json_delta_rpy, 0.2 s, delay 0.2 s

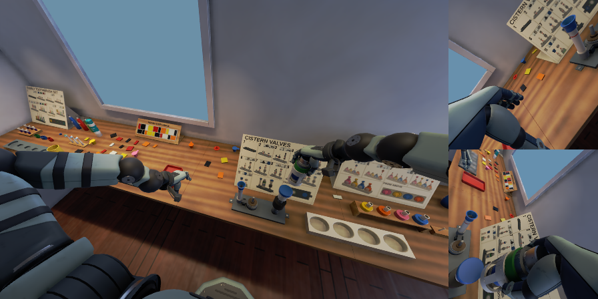R 542 -153 328, 0 0 -100, 75 66 0, 48, tips 12 9 104, 18 71 106, 3 69 106, -10 61 102. L 416 287 192, 0 -1 -100, -100 9 0, 81, tips 13 10 103, 18 -89 104, 3 -89 105, -11 -90 102. Base. Head 16 44. Camera 134 23 751, 69 20 -70, 28 -96 0

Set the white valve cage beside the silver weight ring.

{"right": {"position": {"x": 4.7, "y": -21.6, "z": -29.0}, "rotation": {"roll": 0.2, "pitch": 0.0, "yaw": -0.3}, "grip": 0.41}}
